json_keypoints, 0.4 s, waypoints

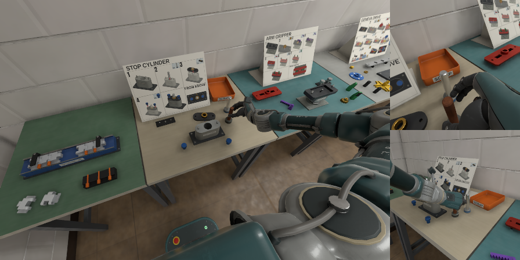R 546 -396 88, 53 45 -72, 65 -76 0, 43, tips 15 17 124, 23 76 125, 6 76 125, -10 41 61, -21 39 56. Base. Head -20 55. Camera 120 -31 671, 54 -19 -82, -34 -94 0
{"arm": {"points": [482.4, -450.3, 173.4, 525.9, -371.9, 87.6, 567.0, -420.3, 87.7], "thumb": [14.7, 17.4, 124.2], "index": [23.5, 75.8, 124.9], "middle": [6.3, 75.8, 125.1], "ring": [-9.8, 40.8, 61.0], "little": [-21.2, 39.1, 55.8]}, "base": [0.0, 0.0, 0.000], "head": [-0.350, 0.958]}

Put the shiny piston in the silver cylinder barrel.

{"arm": {"points": [472.9, -462.0, 205.1, 512.5, -386.8, 114.6, 553.7, -435.4, 114.7], "thumb": [14.8, 17.2, 124.3], "index": [23.4, 75.2, 124.8], "middle": [6.3, 76.0, 125.0], "ring": [-9.7, 40.2, 65.0], "little": [-21.5, 39.1, 59.4]}}
